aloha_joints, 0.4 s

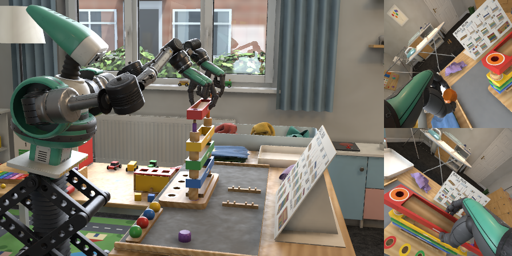R joints 110 14 -70 91 63 -100 74, 529 46 329, 0 8 -100, 100 -4 0, 44, tips 14 17 124, 24 76 125, 7 76 125, -10 43 56, -22 42 51. L joints 132 72 -96 98 92 -76 17, 544 332 337, 0 0 -100, -98 18 0, 19, tips 15 -22 124, 15 -69 125, 6 -44 67, -10 -42 59, -21 -40 54. Torso joints 188. Base. Camera 731 -1541 549, -14 97 -19, 99 15 1
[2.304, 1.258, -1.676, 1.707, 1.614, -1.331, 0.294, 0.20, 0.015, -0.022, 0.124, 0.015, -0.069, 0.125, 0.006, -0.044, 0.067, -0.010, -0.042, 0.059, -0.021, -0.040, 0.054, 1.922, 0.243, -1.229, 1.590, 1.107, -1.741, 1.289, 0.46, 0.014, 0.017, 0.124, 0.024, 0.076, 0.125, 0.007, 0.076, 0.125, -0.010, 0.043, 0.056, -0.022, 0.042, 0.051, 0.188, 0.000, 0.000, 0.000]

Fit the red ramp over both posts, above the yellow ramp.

[2.304, 1.259, -1.676, 1.708, 1.614, -1.331, 0.294, 0.05, 0.015, -0.027, 0.123, 0.016, -0.064, 0.124, 0.006, -0.044, 0.067, -0.010, -0.042, 0.059, -0.021, -0.040, 0.054, 1.904, 0.251, -1.238, 1.609, 1.095, -1.732, 1.299, 0.31, 0.017, 0.048, 0.116, 0.023, 0.061, 0.122, 0.006, 0.061, 0.121, -0.010, 0.043, 0.056, -0.021, 0.042, 0.051, 0.188, 0.000, 0.000, 0.000]
